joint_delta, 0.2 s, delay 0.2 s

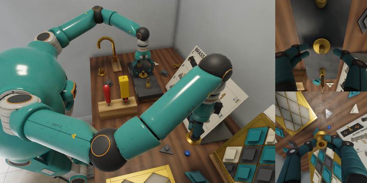R joints 101 66 -45 66 83 -116 -38, 585 -364 232, -1 0 -100, 50 87 0, 20, tips 0 -20 145, 12 14 146, -12 20 146. L joints 117 63 -94 91 -76 78 46, 552 199 93, 0 0 -100, 100 -6 0, 63, tips 0 41 140, 12 -39 140, -12 -39 140. Torso joints 419. Base. Camera 348 -658 692, 15 74 -65, 98 -21 -2

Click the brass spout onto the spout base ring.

R488495496496498508498485t500525488i500485494m500476489 L531514527478532564359509t500502504i500496506m500496506 T505 B500500500
